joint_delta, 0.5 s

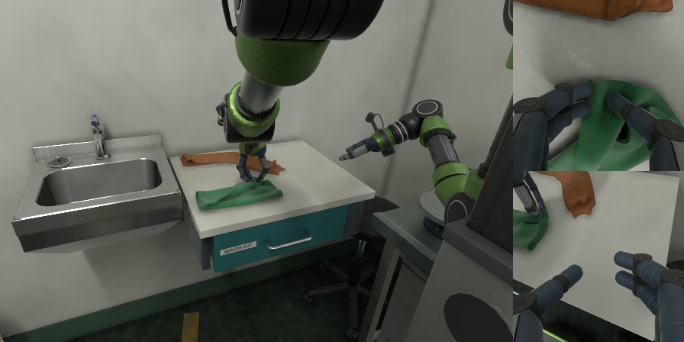R joints 28 -8 121 65 -110 44, 483 -233 950, 70 32 -64, 42 -91 0, 34, tips 0 -26 146, 12 25 147, -12 25 147. L joints -13 46 37 36 -107 58, 631 18 837, -5 -4 -100, -75 -66 6, 17, tips 0 18 145, 12 -15 146, -12 -16 146. Torso joints 630. Base. Camera -207 390 1337, 81 -37 -46, -40 -92 4

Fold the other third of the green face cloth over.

R499501499500500501501t500500500i500499500m500500500 L499500492509500500486t500493500i500508500m500507500 B500500500
